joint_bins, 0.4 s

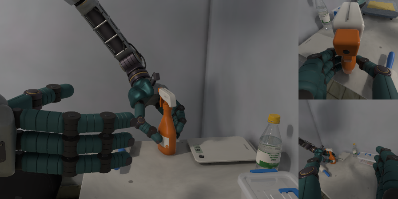R joints 40 53 -2 130 110 78 -105, 646 -215 328, 85 53 -7, 52 -85 -10, 202, tips 0 -119 232, 37 116 235, 0 116 235, -37 116 235. L joints 25 79 -7 58 -123 -54 134, 867 212 66, 33 -74 -58, -91 -41 0, 45, tips 0 39 233, 37 -29 234, 0 -34 235, -37 -35 235. Torso joints 229. Camera 717 -767 553, 8 94 -34, 100 -9 0

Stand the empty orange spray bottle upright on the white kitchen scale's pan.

128 128 128 128 128 128 128 255 128 128 128 128 128 128 128 128 128 128 128 128 124 116 128 142 134 136 129 37 128 125 127 128 129 128 128 129 129 128 129 128 128
